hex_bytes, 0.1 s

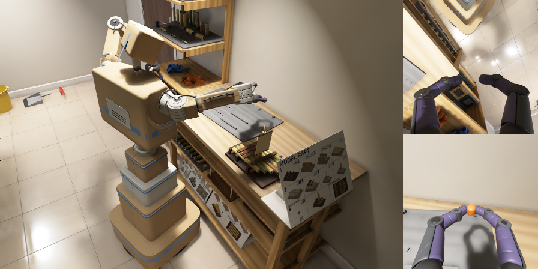R 376 827 1466, 73 37 58, 62 0 -78, 11, tips 0 -13 145, 0 14 146. L -312 818 1637, -7 100 1, -100 -7 -2, 28, tips 0 22 130, 0 -22 131. Base. Camera 1010, 0 60 80, 100 -1 0

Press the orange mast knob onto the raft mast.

8E788075C8588037D8FFF800800800800800800800800800800800800C6C800800800800800800800800800
